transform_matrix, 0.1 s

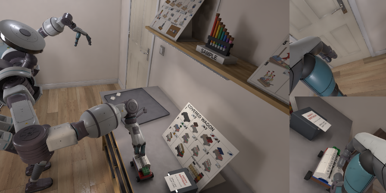R 610 -744 107, -1 -6 -100, -11 -99 6, 7, tips 24 39 133, 27 78 136, 9 55 79. L 600 481 329, 0 0 -100, -98 -18 0, 119, tips 21 14 152, 30 -130 154, 6 -130 154. Camera 269 -1279 866, 46 71 -53, 87 -47 11
right matrix: 0.994 -0.110 -0.009 0.610 -0.110 -0.992 -0.064 -0.744 -0.002 0.064 -0.998 0.107; gripper: 0.007; thumb: 0.024 0.039 0.133; index: 0.027 0.078 0.136; middle: 0.009 0.055 0.079
left matrix: 0.176 -0.984 0.000 0.600 -0.984 -0.176 0.000 0.481 0.000 0.000 -1.000 0.329; gripper: 0.119; thumb: 0.021 0.014 0.152; index: 0.030 -0.130 0.154; middle: 0.006 -0.130 0.154

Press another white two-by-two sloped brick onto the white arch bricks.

right matrix: 0.994 -0.109 -0.009 0.612 -0.110 -0.992 -0.063 -0.744 -0.002 0.064 -0.998 0.106; gripper: 0.000; thumb: 0.025 0.045 0.131; index: 0.027 0.073 0.134
